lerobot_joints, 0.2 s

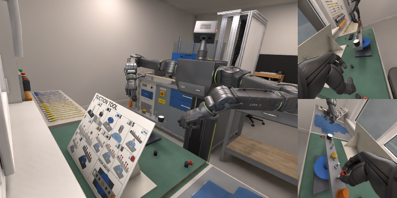R joints 106 68 -110 123 97 -45 7, 443 -172 1017, -11 11 -99, 69 73 0, 13, tips 14 26 105, 20 51 106, 6 51 105, -8 35 52, -18 33 47. L joints 67 71 -72 113 107 -57 -17, 440 211 982, -21 -15 -96, -57 82 0, 17, tips 14 -19 90, 14 -60 92, 5 -37 62, -8 -34 55, -18 -33 50. Torso joints 738. Base. Camera 998 533 1273, -66 -70 -27, -74 67 8
{"right_j1.pos": 106.0, "right_j2.pos": 68.1, "right_j3.pos": -110.2, "right_j4.pos": 122.5, "right_j5.pos": 96.8, "right_j6.pos": -44.5, "right_j7.pos": 7.3, "right_grip.pos": 16, "right_thumb_x.pos": 13.5, "right_thumb_y.pos": 25.6, "right_thumb_z.pos": 104.6, "right_index_x.pos": 20.3, "right_index_y.pos": 50.8, "right_index_z.pos": 105.6, "right_middle_x.pos": 5.6, "right_middle_y.pos": 50.8, "right_middle_z.pos": 105.1, "right_ring_x.pos": -7.9, "right_ring_y.pos": 34.7, "right_ring_z.pos": 51.7, "right_little_x.pos": -17.8, "right_little_y.pos": 33.3, "right_little_z.pos": 46.9, "left_j1.pos": 67.0, "left_j2.pos": 71.0, "left_j3.pos": -71.9, "left_j4.pos": 112.7, "left_j5.pos": 106.6, "left_j6.pos": -57.1, "left_j7.pos": -16.9, "left_grip.pos": 21, "left_thumb_x.pos": 14.1, "left_thumb_y.pos": -19.0, "left_thumb_z.pos": 90.5, "left_index_x.pos": 13.9, "left_index_y.pos": -60.1, "left_index_z.pos": 91.6, "left_middle_x.pos": 5.4, "left_middle_y.pos": -36.6, "left_middle_z.pos": 61.9, "left_ring_x.pos": -8.3, "left_ring_y.pos": -33.7, "left_ring_z.pos": 55.1, "left_little_x.pos": -17.6, "left_little_y.pos": -33.0, "left_little_z.pos": 50.1, "t1.pos": 738.3, "forward.pos": 0.0, "left.pos": 0.0, "turn_left.pos": 0.0}

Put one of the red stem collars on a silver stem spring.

{"right_j1.pos": 105.4, "right_j2.pos": 68.0, "right_j3.pos": -110.3, "right_j4.pos": 122.0, "right_j5.pos": 97.3, "right_j6.pos": -44.2, "right_j7.pos": 6.7, "right_grip.pos": 0, "right_thumb_x.pos": 14.6, "right_thumb_y.pos": 28.4, "right_thumb_z.pos": 104.2, "right_index_x.pos": 19.6, "right_index_y.pos": 48.4, "right_index_z.pos": 104.8, "right_middle_x.pos": 5.1, "right_middle_y.pos": 50.3, "right_middle_z.pos": 104.5, "right_ring_x.pos": -7.9, "right_ring_y.pos": 34.8, "right_ring_z.pos": 51.6, "right_little_x.pos": -17.5, "right_little_y.pos": 33.3, "right_little_z.pos": 47.3, "left_j1.pos": 67.0, "left_j2.pos": 71.0, "left_j3.pos": -71.9, "left_j4.pos": 112.7, "left_j5.pos": 106.6, "left_j6.pos": -57.0, "left_j7.pos": -16.9, "left_grip.pos": 21, "left_thumb_x.pos": 13.3, "left_thumb_y.pos": -18.5, "left_thumb_z.pos": 90.5, "left_index_x.pos": 13.9, "left_index_y.pos": -60.1, "left_index_z.pos": 91.6, "left_middle_x.pos": 5.4, "left_middle_y.pos": -36.7, "left_middle_z.pos": 61.5, "left_ring_x.pos": -8.4, "left_ring_y.pos": -33.8, "left_ring_z.pos": 55.0, "left_little_x.pos": -17.8, "left_little_y.pos": -33.0, "left_little_z.pos": 49.7, "t1.pos": 738.3, "forward.pos": 0.0, "left.pos": 0.1, "turn_left.pos": 0.0}
